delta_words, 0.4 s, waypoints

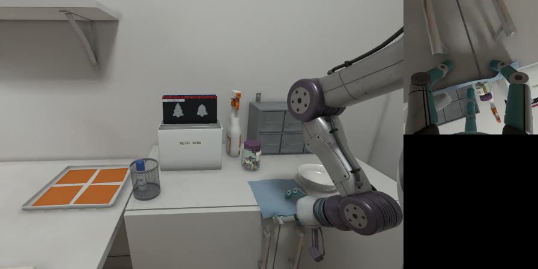R 237 394 450, -22 64 73, -74 -60 30, 68, tips 0 -41 124, 36 21 123, -35 20 124. Camera 383, 0 35 94, 100 0 0

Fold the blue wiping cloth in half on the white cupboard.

R up 8 near 2 tipaway 0 close 14t500508500i494496500m507496500
